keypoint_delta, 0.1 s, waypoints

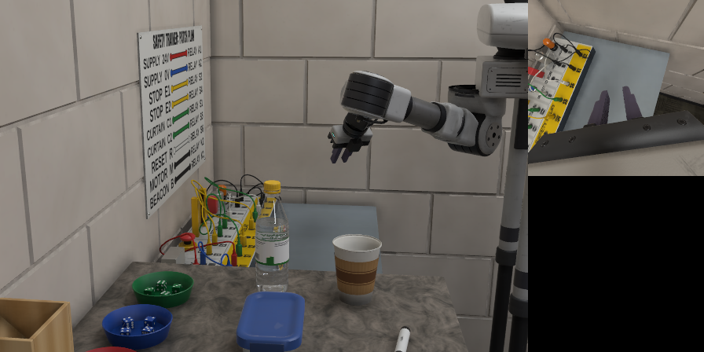R 217 421 1853, -23 79 57, 93 0 38, 25. Base. Camera 641, 0 25 97, 100 0 0

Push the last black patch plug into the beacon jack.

done
